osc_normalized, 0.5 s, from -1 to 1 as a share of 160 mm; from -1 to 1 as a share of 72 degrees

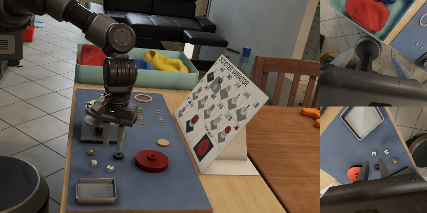R 229 -778 103, 0 0 -100, -70 72 0, 27. L 386 -28 324, 0 0 -100, 0 -100 0, 110. Base. Camera -190 -1580 623, 52 75 -40, 85 -52 13

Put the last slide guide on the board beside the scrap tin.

[0.063, 0.214, 0.377, -0.003, -0.001, 0.225, 0.50, 0.000, 0.000, 0.000, 0.000, 0.000, 0.000, -1.00, 0.000, 0.000, 0.000]
